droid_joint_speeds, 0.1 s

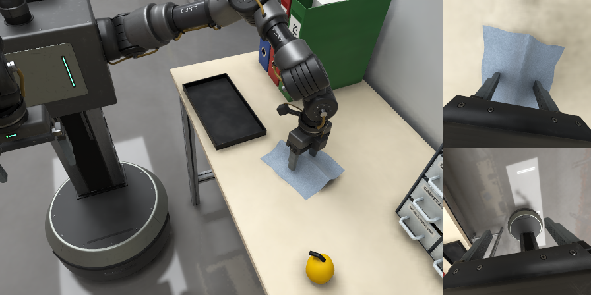R joints 149 -12 -135 78 -38 68 -172, 506 14 250, 0 0 -100, 0 -100 0, 110. L joints -47 129 18 75 -61 34 125, 502 613 25, 0 0 -100, -31 95 0, 70. Torso joints 590. Camera 1011 196 769, -62 22 -75, 34 94 0

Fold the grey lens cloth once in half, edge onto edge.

[0.00, 0.01, 0.00, 0.01, 0.00, -0.01, 0.00, 0.00, 0.02, -0.01, 0.00, 0.04, -0.01, -0.02, 0.02, 0.66, 0.000]
